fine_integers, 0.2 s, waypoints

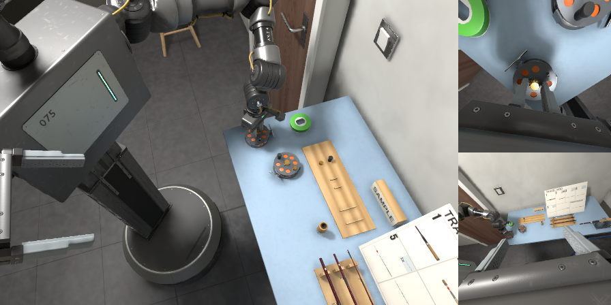R 366 -159 630, 54 61 -58, 75 -66 -1, 110. L 350 375 47, 0 0 -100, -17 -98 0, 27. Base. Camera 643 -173 999, -31 39 -87, 87 49 -9
36595,-15934,62966,-22819,-10216,-11668,11000,34960,37509,4736,31255,-2740,7,2697,0,0,0

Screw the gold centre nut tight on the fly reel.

36616,-15939,62951,-22819,-10214,-11668,11000,34970,37511,4723,31033,4632,20,2697,1,4,-1
